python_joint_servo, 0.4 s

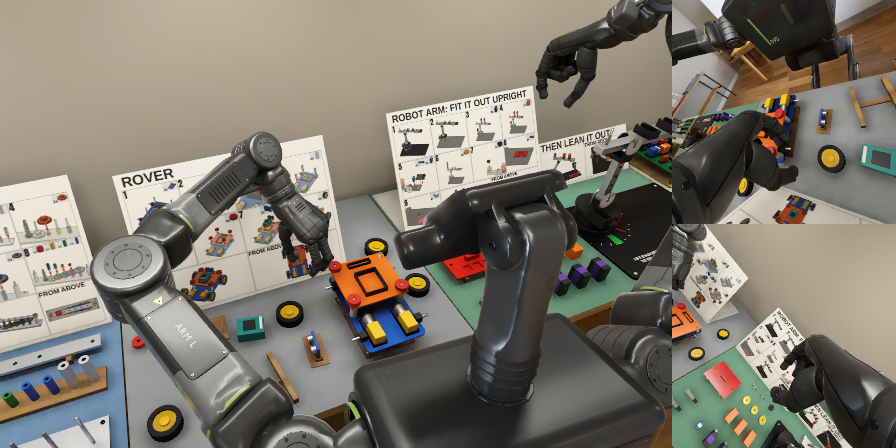R joints 140 56 -75 76 103 -105 4, 461 -350 409, 0 0 -100, 91 42 0, 17, tips 15 24 124, 15 69 126, 6 44 74, -10 40 66, -21 40 59. L joints 112 32 -93 79 137 -96 -90, 471 115 127, 0 0 -100, 78 63 0, 39, tips 15 -20 124, 24 -74 125, 6 -74 125, -10 -40 66, -21 -39 60. Torso joints 180. Base. Camera -156 249 758, 73 -23 -64, -30 -95 0
right.servo_j([2.451, 0.983, -1.311, 1.328, 1.797, -1.831, 0.072])
right.gripper.move(0.017)
right.move_thumb(0.015, 0.024, 0.124)
right.move_index(0.015, 0.069, 0.126)
right.move_middle(0.006, 0.044, 0.074)
right.move_ring(-0.010, 0.040, 0.066)
right.move_little(-0.021, 0.040, 0.059)
left.servo_j([1.955, 0.550, -1.626, 1.372, 2.389, -1.684, -1.564])
left.gripper.move(0.039)
left.move_thumb(0.015, -0.020, 0.124)
left.move_index(0.024, -0.074, 0.125)
left.move_middle(0.006, -0.074, 0.125)
left.move_ring(-0.010, -0.040, 0.066)
left.move_little(-0.021, -0.039, 0.060)
torso.move(0.180)
base.move(0.000, 0.000, 0.000)

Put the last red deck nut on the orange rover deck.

right.servo_j([2.454, 0.983, -1.310, 1.326, 1.797, -1.833, 0.070])
right.gripper.move(0.018)
right.move_thumb(0.016, 0.024, 0.125)
right.move_index(0.015, 0.068, 0.125)
right.move_little(-0.021, 0.039, 0.060)
left.servo_j([1.981, 0.821, -1.665, 1.512, 2.372, -1.587, -1.433])
left.move_thumb(0.015, -0.019, 0.124)
left.move_little(-0.021, -0.039, 0.059)
